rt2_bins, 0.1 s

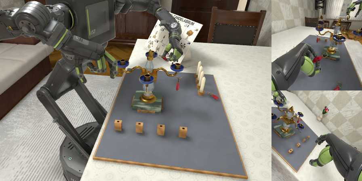R 372 -362 305, 14 11 -98, 77 61 18, 70, tips 15 4 124, 24 89 125, 6 89 125, -10 40 66, -21 39 60. L 381 173 141, -24 -64 -73, -81 54 -21, 9, tips 17 -29 106, 18 -62 107, 6 -44 68, -10 -42 60, -21 -40 54. Base. Camera 739 -794 616, -41 74 -54, 87 49 1

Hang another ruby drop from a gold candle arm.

0 128 128 128 128 128 128 69 128 128 128 128 128 128 128 128 128 128 128 128 128 128 128 124 124 129 119 133 131 236 128 128 128 128 128 128 128 128 128 128 128 128 128 128 128 128 128 128
